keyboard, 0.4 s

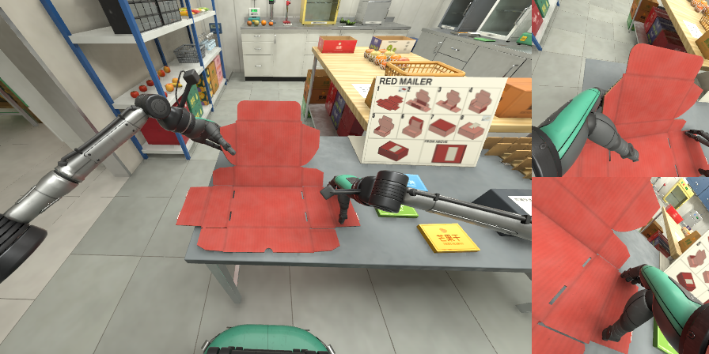R 212 448 320, 1 100 4, 0 -4 100, 96, tips 14 -14 121, 21 106 124, 4 106 125, -12 107 122, -28 103 103. L -101 325 440, 75 63 -19, 10 -40 -91, 96, tips 15 12 123, 21 -107 124, 4 -107 125, -12 -107 122, -29 -104 102. Base. Head 2 36. Camera 462, 0 72 69, 100 0 0

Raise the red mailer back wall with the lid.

R> x6 L> a4 r4 s33 i7 e10
